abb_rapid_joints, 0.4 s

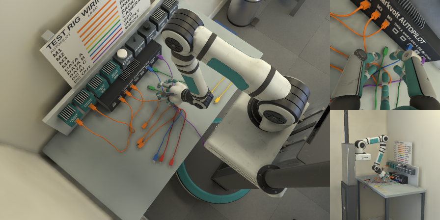R joints -7 72 133 0 -73 108, 464 48 910, 75 9 -66, -9 -97 -23, 47, tips 0 -32 147, 30 -10 146, 18 25 147, -18 25 146, -30 -10 147. Torso joints 918. Base. Camera 192 420 2126, 16 -24 -96, -79 -61 2
MoveAbsJ [-6.7,71.5,132.8,-0.1,-73.4,108.1], vmax, fine, tool0;
g_MoveTo 46.6;
Set_thumb [0.0,-31.6,146.8];
Set_index [29.9,-9.7,146.3];
Set_middle [18.3,25.0,146.6];
Set_ring [-18.2,25.5,146.3];
Set_little [-29.6,-9.9,146.6];
Set_torso [918.1];
Set_base [0.0,0.0,0.0];

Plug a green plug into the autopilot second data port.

MoveAbsJ [-9.4,67.8,133.1,4.8,-70.1,110.1], vmax, fine, tool0;
g_MoveTo 46.9;
Set_thumb [0.0,-31.6,146.3];
Set_index [30.0,-9.7,146.3];
Set_middle [18.6,25.3,146.4];
Set_ring [-18.1,25.6,146.2];
Set_little [-30.3,-10.2,146.1];
Set_base [0.2,0.0,0.0];
